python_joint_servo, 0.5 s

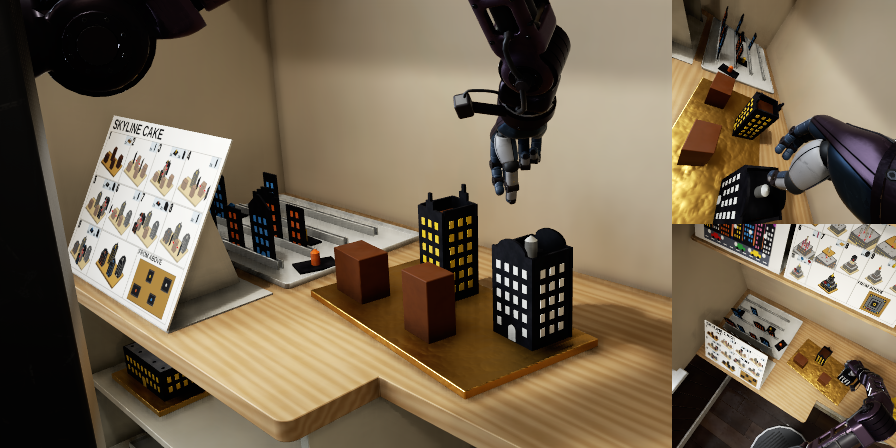R joints 12 120 -87 88 -129 -27 -117, 200 -630 212, 1 -2 -100, 95 -32 2, 22, tips 12 22 105, 20 56 105, 6 57 105, -8 34 55, -18 33 50. Torso joints 770. Base. Camera -632 -164 486, 91 -26 -31, -30 -95 -8
arm.servo_j([0.210, 2.097, -1.512, 1.544, -2.260, -0.474, -2.036])
arm.gripper.move(0.022)
arm.move_thumb(0.012, 0.022, 0.105)
arm.move_index(0.020, 0.056, 0.105)
arm.move_middle(0.006, 0.057, 0.105)
arm.move_ring(-0.008, 0.034, 0.055)
arm.move_little(-0.018, 0.033, 0.050)
torso.move(0.770)
base.move(0.000, 0.000, 0.000)

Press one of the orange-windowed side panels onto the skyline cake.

arm.servo_j([0.765, 2.119, -1.522, 1.901, -2.165, 0.310, -2.066])
arm.move_index(0.020, 0.057, 0.106)
arm.move_ring(-0.009, 0.034, 0.055)
